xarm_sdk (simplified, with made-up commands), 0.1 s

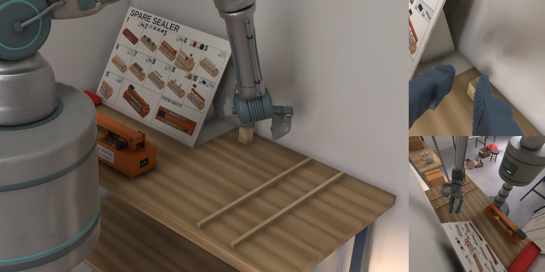R 707 98 119, 56 67 -49, 74 -67 -7, 30. Base. Camera -418 -1043 895, 58 67 -47, 77 -64 4
arm.set_servo_cartesian([707.5, 98.4, 118.6, -172.4, -60.3, 41.5])
arm.set_gripper_position(280)
base.move(0.0, 0.0, 0.0)

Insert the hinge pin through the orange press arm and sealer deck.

arm.set_servo_cartesian([726.6, 106.7, 109.0, -173.4, -64.9, 37.5])
arm.set_gripper_position(255)
base.move(0.0, 0.1, 0.0)
